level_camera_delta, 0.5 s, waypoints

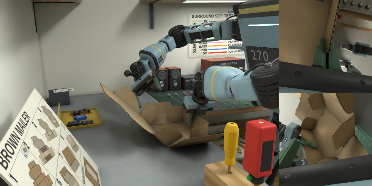R 32 288 1099, 22 42 -88, -74 66 13, 110. L 206 371 1003, -14 88 45, 97 3 24, 3. Base. Camera 1230, -1 24 97, 100 3 0

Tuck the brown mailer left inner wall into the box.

R486533457500502496500 L500501500500500499497 B500500500
